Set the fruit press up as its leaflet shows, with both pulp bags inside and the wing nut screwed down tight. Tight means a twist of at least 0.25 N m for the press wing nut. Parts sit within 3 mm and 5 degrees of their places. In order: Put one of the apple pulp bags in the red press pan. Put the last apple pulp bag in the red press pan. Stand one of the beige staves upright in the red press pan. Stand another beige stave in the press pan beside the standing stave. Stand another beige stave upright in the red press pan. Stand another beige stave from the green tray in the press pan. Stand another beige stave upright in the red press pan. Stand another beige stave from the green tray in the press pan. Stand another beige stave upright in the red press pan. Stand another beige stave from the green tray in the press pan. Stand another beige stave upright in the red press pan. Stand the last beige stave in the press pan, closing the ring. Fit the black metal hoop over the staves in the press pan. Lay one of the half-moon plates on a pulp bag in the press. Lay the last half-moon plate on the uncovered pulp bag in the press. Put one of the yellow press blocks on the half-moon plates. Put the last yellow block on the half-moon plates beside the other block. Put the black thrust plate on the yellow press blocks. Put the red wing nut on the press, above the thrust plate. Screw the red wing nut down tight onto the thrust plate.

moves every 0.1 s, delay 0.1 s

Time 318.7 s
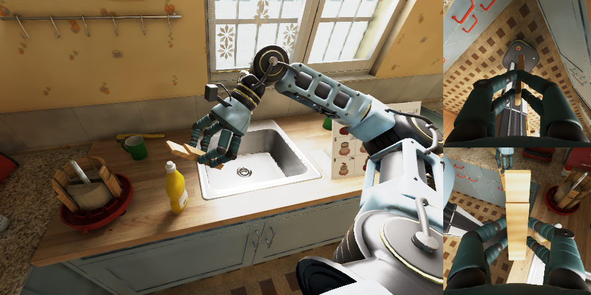C540 R490564322441571461443499582025t519480630i519521630m481520630r481479630e592553320 L419606253517598489540503591000t519504629i519495630m481492630r481512631e384548187 E466540

B520529489
B518526490
B516523491
B514521493
B512518494
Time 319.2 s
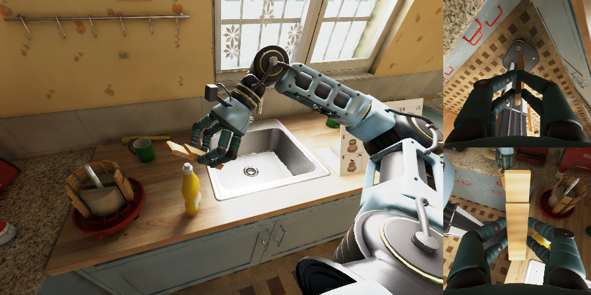C540 R490564322441571461443499582026t519480630i519521630m481520630r481479630e590553320 L419606253517598489540503591000t519504629i519495630m481492630r481512631e382548188 E466540

B510515495
B508511495
B506508496
B504506498
hold
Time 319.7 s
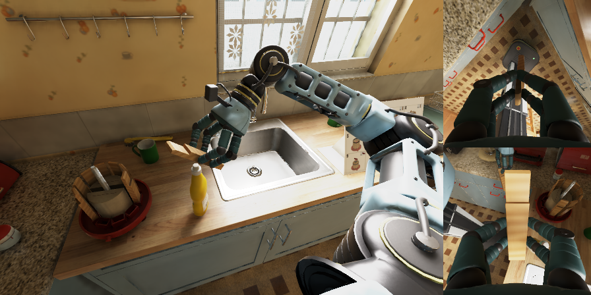C540 R490564322441571461443499582026t519480630i519521630m481520630r481479630e590553320 L419606253517598489540503591000t519504629i519495630m481492630r481512631e382548187 E466540

hold
hold
hold
hold
hold
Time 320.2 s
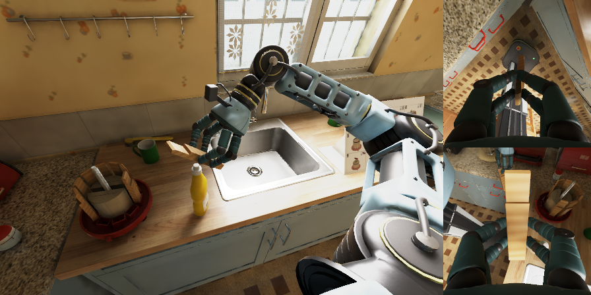C540 R490564322441570461443499582026t519480630i519521630m481520630r481479630e589553320 L419606253516598489540503591000t519504629i519495630m481492630r481512631e381548188 E466540

hold
hold
hold
L500497503501505500500
L500494508502510500500
L499490516504520501500
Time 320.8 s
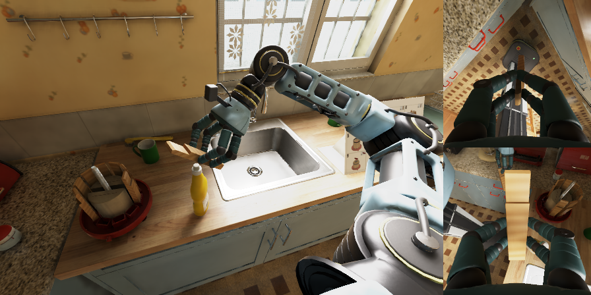C540 R490564322441570461443499582026t519480630i519521630m481520630r481479630e589553320 L419606253516598489541503591000t519504629i519495630m481492630r481512631e381548188 E466540

L498485524506530501500
L497479533509542502500
L496474541510552502500
L496470546510559503500e503483543
L496469549509562504500e506482546
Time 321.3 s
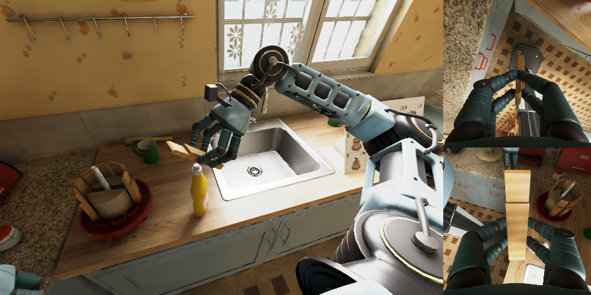C540 R490564322441571461443499582026t519480630i519521630m481520630r481479630e589553320 L417600263511599491576498565000t519504629i519495630m481492630r481512631e381544198 E466540

L496468550508564504500e508482544
L495468550506564505500e510484543
L495468551505565506500e513486544
L495468550504564507500e515487543
L495468551503565508500e517488541
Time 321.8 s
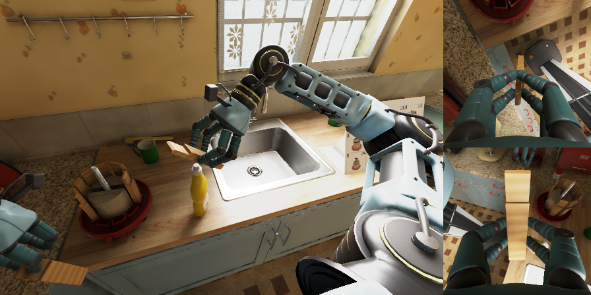C540 R490564322441571461443499582026t519480630i519521630m481520630r481479630e589553320 L415587283500600496599500484000t519504629i519495630m481492630r481512631e384537216 E466540

L495468550501564508500e520488541
L495469550499565509500e523488541
L495470550498564510500e526488540
L495473547497562510500
L496480542497557510500
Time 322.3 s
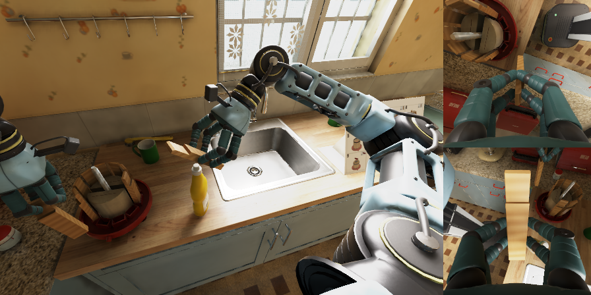C540 R490564322441571461443499582026t519480630i519521630m481520630r481479630e589553320 L413575304489599502549507413000t519504629i519495630m481492631r481512631e392533232 E466540

L496496534497545509500
L497515527498531507500
L497534518499518505500
L498547511
L499554505
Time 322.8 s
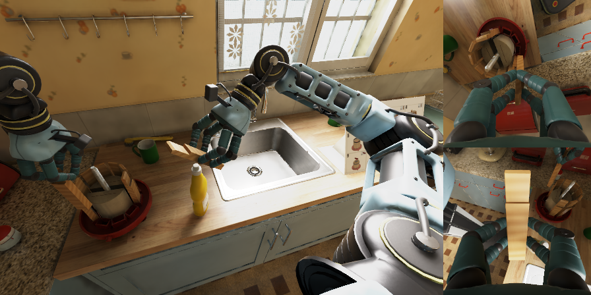C540 R490564322441570461443499582026t519480630i519521630m481520630r481479630e589553319 L411575318481598506492505400000t519504629i519495630m481492631r481512631e399533242 E466540

L500556503
L500548501
L500536500
L500521499
L500510499
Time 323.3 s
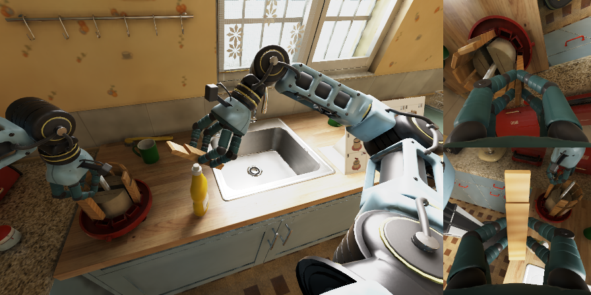C540 R490564322441570461443499582026t519480630i519521630m481520630r481479630e590553319 L411595321480598506489504401000t519504629i519495630m481492631r481512631e397541244 E466540

hold
hold
hold
hold
Rt500520493 L499500499499499499500
L499500500498499499500
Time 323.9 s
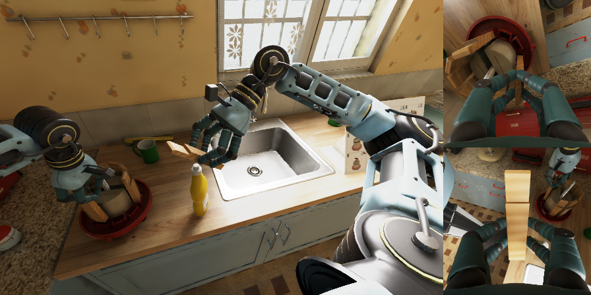C540 R490564322441570461443499582026t519480630i519521630m481520630r481479630e589553319 L411597321480598507489505401000t519504629i519495630m481492631r481512631e397542244 E466540

L499502500498499499500
L500503500
L500505499
L500506499
L500507498500500500500
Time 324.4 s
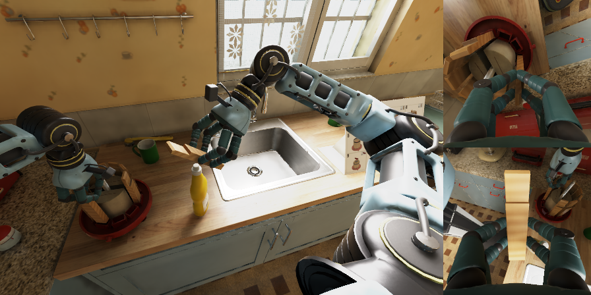C540 R490564322441570461443499582026t519479630i519521630m481520630r481479630e589553319 L411599321481598505490503401000t519504629i519495630m481492631r481512631e398543245 E466540

L500507498
L500507498
L500507499
L500507499
L500507499
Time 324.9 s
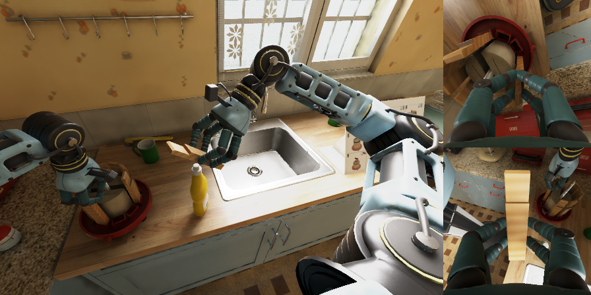C540 R490564322441570461443499582026t519479630i519521630m481520630r481479630e589553319 L411602321481598504490503400000t519504629i519495630m481492631r481512631e398544246 E466540

L500507498
L500507498
L499507498
L499507498
L499506498
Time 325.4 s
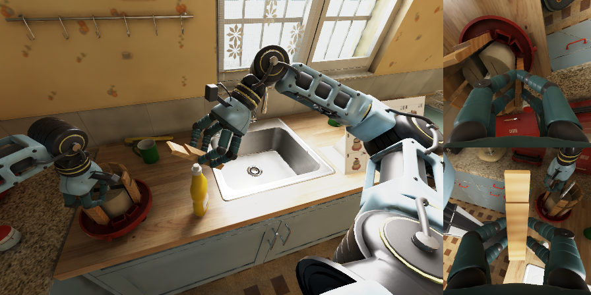C540 R490564322441570461443499582026t519479630i519521630m481520630r481479630e589553319 L411605321481598504490503400000t519504629i519495630m481492631r481512631e398546246 E466540

hold
L500503498
L499500499
hold
hold
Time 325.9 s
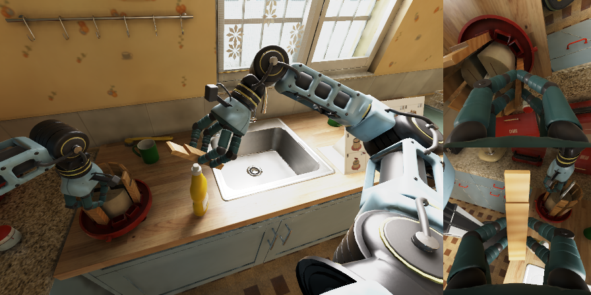C540 R490564322441570461443499582026t519479630i519521630m481520630r481479630e589553320 L411606322481598505490503401000t519504629i519495630m481492630r481512631e398546246 E466540

L500500498
hold
hold
R494502496 L500499498t500482489i500528480m500531479r500468480
R488505493 Lt500493495i500514491m500517490r500481490
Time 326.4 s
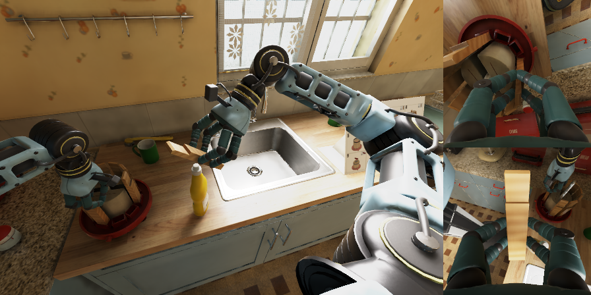C540 R490564322441570461443499582026t519479630i519521630m481520630r481479630e589553319 L411605322481598504490503400000t519504629i519495630m481492630r481512631e398546246 E466540

R475511488 Lt500508500i500495499m500497498r500499498
R463517483 L499498498t500514501i500486501m500488500r500507500
R455521479 L499491498t500513502i500486502m500488501r500509501
R452522478 L500482498500499499500m500489501
R460518480 L503471497501495497500m500496501r500504501
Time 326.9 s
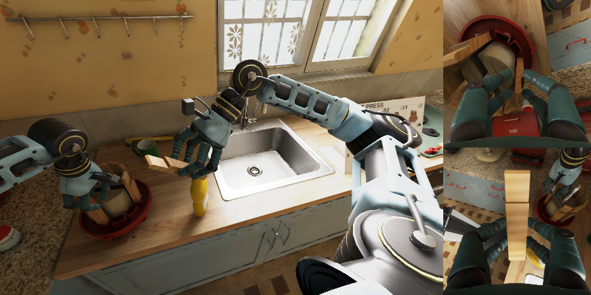C540 R478569317441571460443499582026t519479630i519521630m481520630r481479630e583555324 L411604321481598504490503400018t519518631i519484630m481482631r481518631e398546246 E466540

R471513485 L507462494503487494500t500506500i500493500m500494500r500506500
R484507490 L514458490505474488500i500493500
L521458486507460482500i500495500
L526459483506450477500
L529460481504444474500
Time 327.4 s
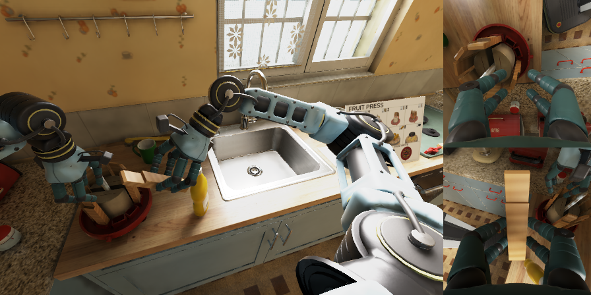C540 R469574313441571460443499582026t519479630i519521630m481520630r481479630e574557328 L416590319493600507521508403033t519524631i519476631m481475631r481525631e396541243 E466540

L529459480500442472500
L529459480496441471500e489494481
L530459480492442470500e490493481
L531460480489443469500e491493482
L531459480485444469500
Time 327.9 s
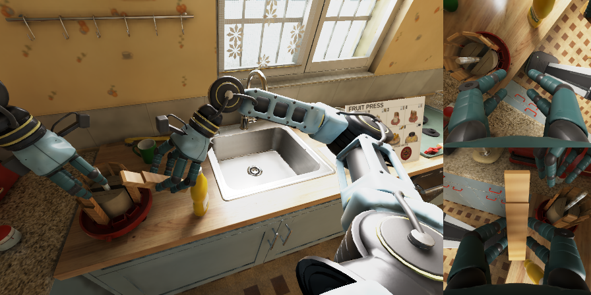C540 R469574313441570461443499582026t519479630i519521630m481520630r481479630e575557329 L429574312523597512584486447033t519525631i519475631m481475631r481525631e392539235 E466540

L531460481481445468500
L530461482478448468500
L529465483477452469500
L527474487478461473500
L525485493482470478500
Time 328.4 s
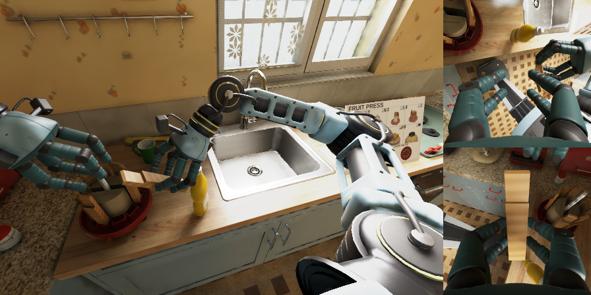C540 R469574313441570461443499582026t519479630i519521630m481520630r481479630e574557329 L441558306552584516582446520033t519525631i519475631m481475631r481525631e389536229 E466540

L525500501488481486500
L525512507
L523518509e505503513
L519518509499499499500t500496500i500505500m500505500r500495500e505502512
L513513506
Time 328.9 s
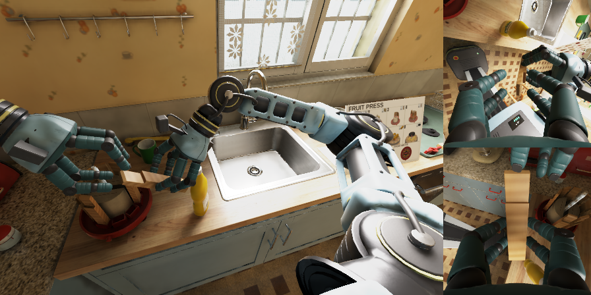C540 R469574313441570461443499582026t519479630i519521630m481520630r481479630e574557329 L451560307560578517566439544033t519524631i519475631m481475631r481525631e388538229 E466540

Lt500496500r500495500
Lt500496500i500505500m500505500r500495500
Lt500496500i500505500m500504500r500495500
Lt500496500m500504500r500495500
Lt500496500i500505500m500504500r500495500
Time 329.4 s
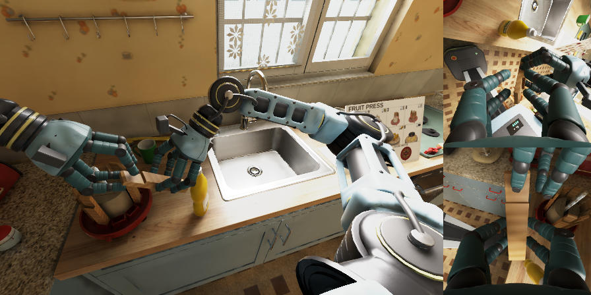C540 R469574313441570461443499582026t519479630i519521630m481520630r481479630e574557329 L453563308561578517565439545019t519518631i519483631m481482631r481517631e389538231 E466540

Lt500496500i500505500m500504500r500495500
Lt500496500i500505500m500504500r500495500
Lt500496500i500505500m500504500r500495500
Lt500496500i500505500m500504500r500501500
Lt500496500i500505500m500504500
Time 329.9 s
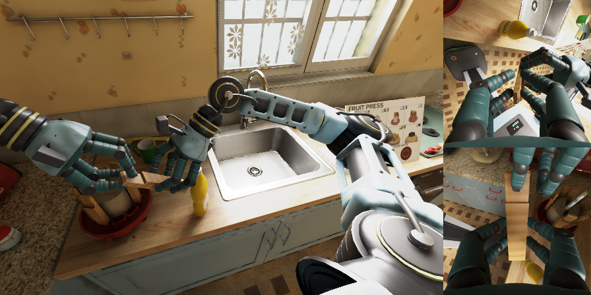C540 R469574313441571461443499582026t519479630i519521630m481520630r481479630e574557329 L453563308561578517565439545006t519512631i519490631m481487631r481512632e389538231 E466540

Lt500496500i500505500m500505500
Lt500496500i500504500m500499500
Lt500496500m500499500r500499500
Rt500511497i500482493m500482493r500519493 Lt500498499i500505498m500506498r500493498
Rt500501500i500499500m500500501r500499500 Lt500490495i500517491m500519492r500481492
R500499499t500498500i500502500m500502500r500498500 Lt500482489i500529481m500530482r500470483
Rt500496500i500504500m500504500r500496500 Lt500477485i500534474m500535475r500464476
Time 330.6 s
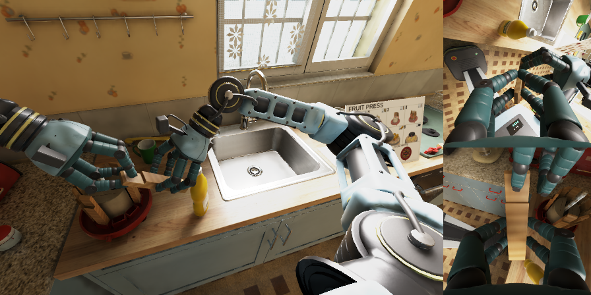C540 R469574313441570461443499582027t519478631i519522630m481521630r481478630e574557329 L453563308561578517565439545000t519507631i519495631m481491631r481512631e389538231 E466540

R503496500t500489500i500510500m500510500r500490500 Lt500478486i500533475
R507492503t500487500i500513500m500513500r500488500
R515486507501500499500t500491500i500509500m500510500r500491500 Lm500534476
R524481512502500497500m500505500
R535485513506500491500i500502501 L499499499501502501500t499479487
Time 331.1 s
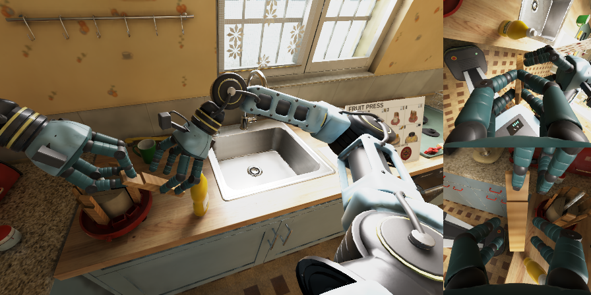C540 R471572314441571461443499582052t519465631i519533630m481533631r481467630e576556328 L453563308561578517565439545000t519505629i519496631m481492630r481511631e389538231 E466540

R544497513513500481500i500501501r500499501 L496500501503505504500
R553511511519500471500e507485496 L491500504506512510500
R559521511524500464500 L484501507510520517500t500479487
R560525510525500462500 L478501510512530524500
R555523509523500465500 L472501514514539529500
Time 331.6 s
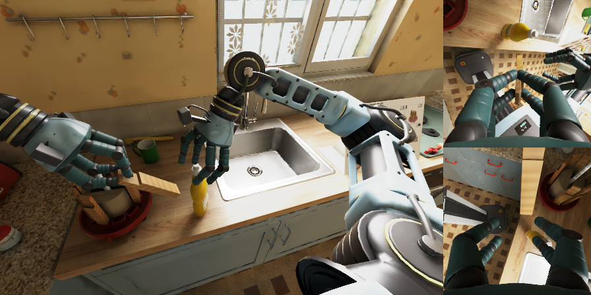C540 R488572320461589475443499582054t519465631i519535631m481534631r481465631e580552326 L451563310556582515575443534000t518505629i519496631m481492630r481511631e391537233 E466540

R544519507519501471500 L468502517513547533500
R532513505514501479500 L465503518510552534500
R520508503509500486500 L464503518506555534500e534483530
R511504501505500492500 L464503518502557533500
L466504517498557532500
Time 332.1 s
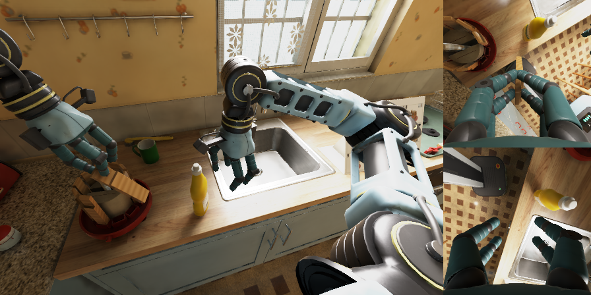C540 R506580324496600498443499582054t519465631i519535631m481534631r481464631e580550326 L437564316524597505593479472000t519505629i519496631m481492630r481511631e400532244 E466540

L469507515494555530500
L474514512492546525500
L478525510493533518500
L483537508495520511500
L488548506
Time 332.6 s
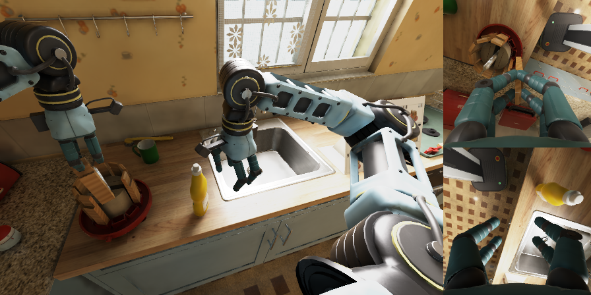C540 R507581324499600500443500582054t519465631i519535631m481534631r481464631e579550326 L425569323487599494557503418000t519505629i519496631m481492630r481511631e412530253 E466540

L492554504
L496557503
L497552502
L499543501
L499529500
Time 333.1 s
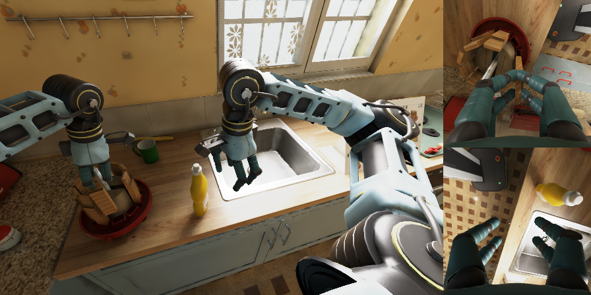C540 R507581324499600500443500582054t519465631i519535631m481534631r481464631e580550326 L421589325481598493549503413000t519505629i519496631m481492630r481511631e410539255 E466540

L500516499
hold
hold
hold
hold
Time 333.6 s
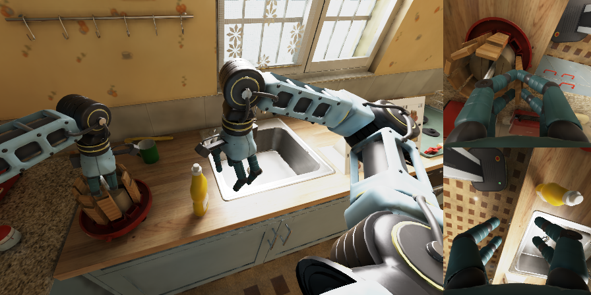C540 R507581324499600500443500582054t519465631i519535631m481534631r481464631e580550326 L421597326481598494549504413000t519505629i519496631m481492630r481511631e410542255 E466540

L499500499499500498500
L497500500498499496500
L497501500497499495500
L497503500
L499505499
L499507499
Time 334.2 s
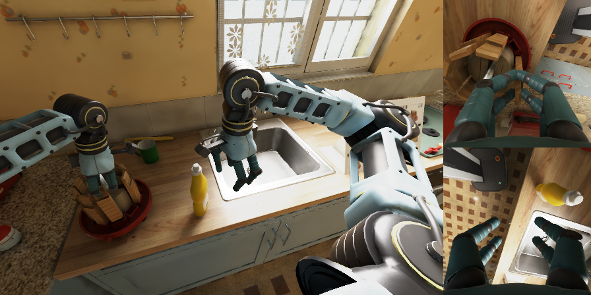C540 R507581324499600500443500582054t519465631i519535631m481534631r481464631e580550326 L421598326486599491550499413000t519505629i519496631m481492630r481511631e410543256 E466540

L500507498
L500507498
L500507498
L500507498
L500507498
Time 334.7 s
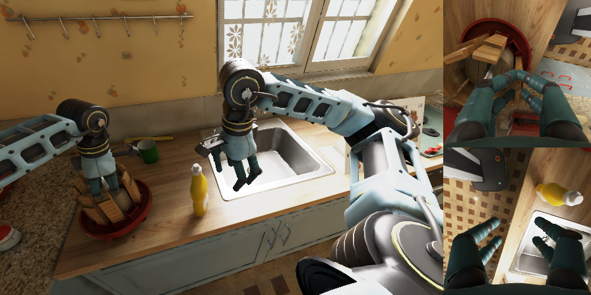C540 R507581324499600500443500582054t519465631i519535631m481534631r481464631e580550326 L420601326486599491550499413000t519505629i519496631m481492630r481511631e410545256 E466540

L500507498
L499507498
L499507498
L500507498
L500506498
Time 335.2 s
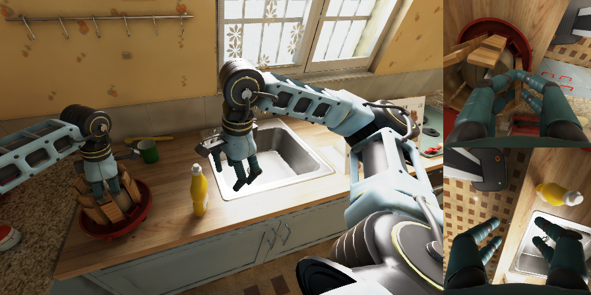C540 R507581324499600500443500582054t519465631i519535631m481534631r481464631e580550326 L420604326486599491550499413000t519505629i519496631m481492630r481511631e410546257 E466540

L500504498
hold
hold
L499500499
hold
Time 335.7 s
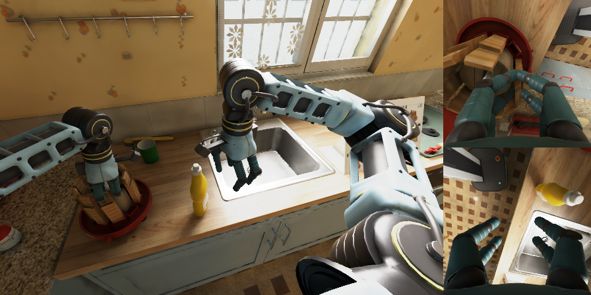C540 R507581324499600500443500582054t519465631i519535631m481534631r481464631e579550326 L420605326486599491550499413000t519505629i519496631m481492630r481511631e410547257 E466540

hold
L500500498
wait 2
Lt500480488i500532476m500533478r500466478
L500499498t500488493i500521485m500523486r500476486
Lt500504499i500500497m500503497r500494496
L500498498t500513501i500486500m500490500r500507500
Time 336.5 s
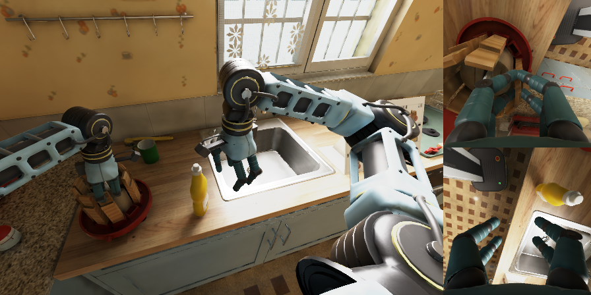C540 R507581324499600500443500582054t519465631i519535631m481534631r481464631e580550326 L420605326486599491550499413000t519505630i519496630m481492630r481512631e410547257 E466540

L500491498t500513502i500485502m500488501r500508501
L500481498501499500500i500487502m500488501r500509501
L501471495501492499500m500494501r500505501
L503464491502483498500t500506500i500493500m500494500r500506500
L507464485503466496500t500506500i500493500m500495500r500505500
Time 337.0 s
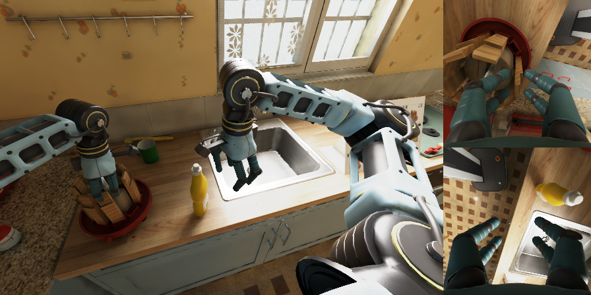C540 R507581324499600500443500582054t519465631i519535631m481534631r481464631e580550326 L421599326487599491553499415022t519519631i519481631m481479631r481520631e410544256 E466540

L509467480503452495500i500495500m500496500
L512471476502441493500
L512472474500435493500
L513472474498433493500
L513473473495432493500
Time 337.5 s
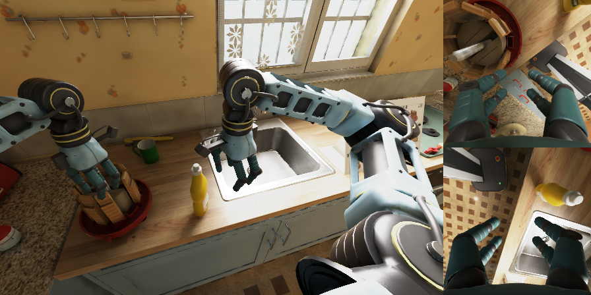C540 R507581324499600500443500582054t519465631i519535631m481534631r481464631e580550326 L425586318501600490595496469034t519525631i519475631m481475631r481525631e405539251 E466540

L514473473492432493500e486488481
L514473473490432493500
L514473473487433493500
L514473473485433493500
L513473473482434493500
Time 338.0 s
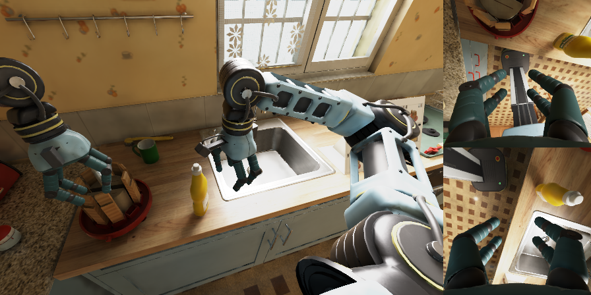C540 R507580324499600500443500582054t519465631i519535631m481534631r481464631e580550326 L431576309520597489581490558034t519525631i519475631m481475631r481525631e398535243 E466540

L513474473480434493500
L514473474477435493500e491487479
L514474474475436493500e492486478
L514473474472438493500e493486478
L514473473470439493500e494485477
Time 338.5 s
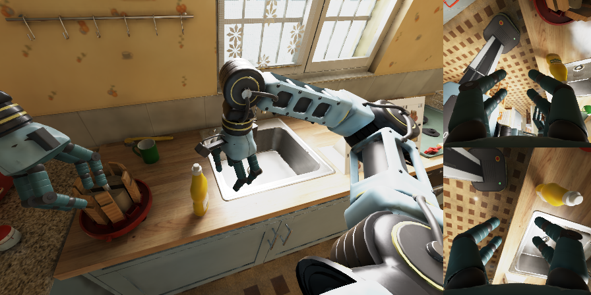C540 R507580324499600500443500582054t519465631i519535631m481534631r481464631e580550326 L437565299538592489504510599034t519525631i519475631m481475631r481525631e394530234 E466540

L514473473467440493500
L514474473465441493500
L514474474463442493500
L514474474461444493500
L514474474458446493500
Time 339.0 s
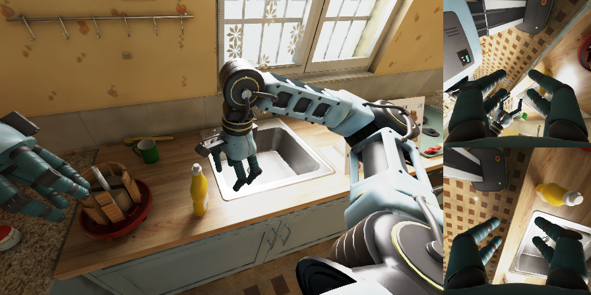C540 R507581324499600500443500582054t519465631i519535631m481534631r481464631e580550326 L443555289556582489437551558034t519525631i519475631m481475631r481525631e391524223 E466540

L514474474457448493500
L513476477459454493500e500488477
L511479480464461494500
L508484484471470495500
L506488487478478496500
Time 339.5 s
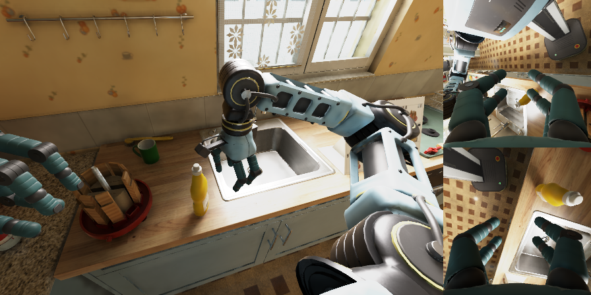C540 R507581324499600500443500582054t519465631i519535631m481534631r481464631e580550326 L448545280570571489429567478034t519525631i519475631m481475631r481525631e391520214 E466540

L504493492486487498500
hold
hold
hold
hold
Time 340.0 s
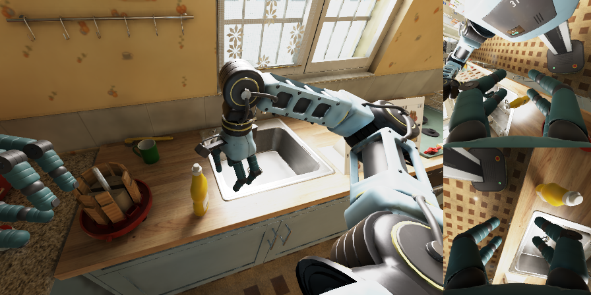C540 R507581324499600500443500582054t519465631i519535631m481534631r481464631e580550326 L450543278573567489435563457034t519525631i519475631m481475631r481525631e391518210 E466540

hold
B500498500
B500494499
L501499499 B499490499
B498486498
B498482498
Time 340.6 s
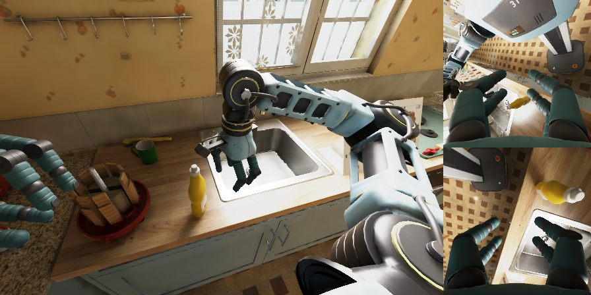C540 R507581324500600500443500582054t519465631i519535631m481534631r481464631e580550326 L450543278573567489436563457034t519525631i519475631m481475631r481525631e391518210 E466540

B498477497
B498473497
B497469496
B497466496
B497462495
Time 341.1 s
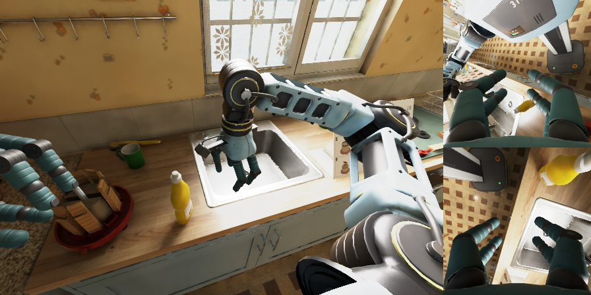C540 R507581324500600500443500582054t519465631i519535631m481534631r481464631e579550325 L450543278573567489436563457034t519525631i519475631m481475631r481525631e390518210 E466540

B496459495
B496455494
B496452494
B495449494
B494446493
